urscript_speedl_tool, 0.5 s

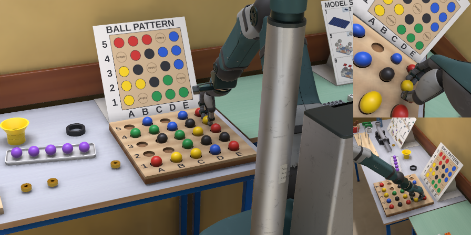R 100 768 1552, -1 100 2, -22 -2 97, 25, tips 15 25 125, 24 66 126, 7 64 126. Base. Camera 1570, 0 44 90, 100 -1 0

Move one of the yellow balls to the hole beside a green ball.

speedl(in_tool([0.002, 0.000, -0.023, 0.00, 0.00, 0.00]), a=5)
rq_move(230)
set_thumb([0.002, 0.010, -0.003])
set_index([-0.002, 0.003, -0.001])
set_middle([0.000, 0.000, -0.003])
set_base([0.000, 0.000, 0.000])
